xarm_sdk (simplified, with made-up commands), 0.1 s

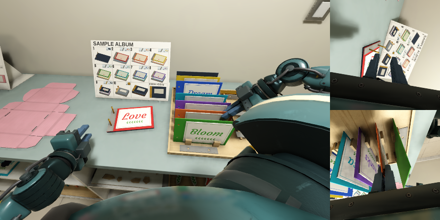R 237 -418 142, 39 42 -82, -76 65 -2, 3. L 482 10 109, 81 -47 -34, 30 -18 94, 26. Base. Head -36 44. Camera 96 -48 485, 58 -42 -70, -59 -81 0
right.set_servo_cartesian([237.4, -418.3, 142.2, -178.4, 35.0, -129.7])
right.set_gripper_position(26)
left.set_servo_cartesian([481.9, 10.4, 109.3, 110.2, -0.2, 60.0])
left.set_gripper_position(203)
base.move(0.0, 0.0, 0.0)
head.move(-35.9, 44.0)

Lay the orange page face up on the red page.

right.set_servo_cartesian([237.4, -418.3, 162.9, -178.5, 35.0, -129.9])
right.set_gripper_position(0)
left.set_servo_cartesian([481.9, 10.5, 109.4, 110.2, -0.2, 60.0])
base.move(-0.2, -0.1, 0.0)
